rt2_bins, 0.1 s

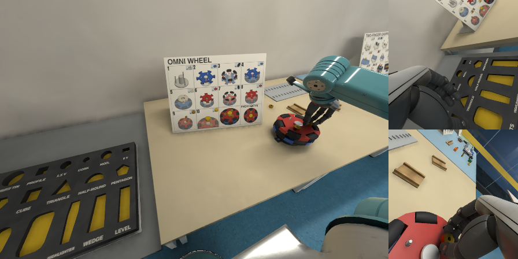R 362 -582 90, 0 -3 -100, -20 -98 3, 14, tips 16 32 124, 24 61 125, 6 62 125. L 363 361 173, 0 0 -100, -82 58 0, 31, tips 15 -24 125, 24 -70 126, 6 -70 125. Base. Head -23 44. Camera 187 -31 414, 66 -27 -70, -38 -92 0

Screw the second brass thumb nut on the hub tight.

0 127 128 129 128 128 124 254 128 128 128 128 128 128 128 128 128 128 128 128 128 128 128 172 128 128 128 128 128 128 128 128 128 128 128 128 128 128
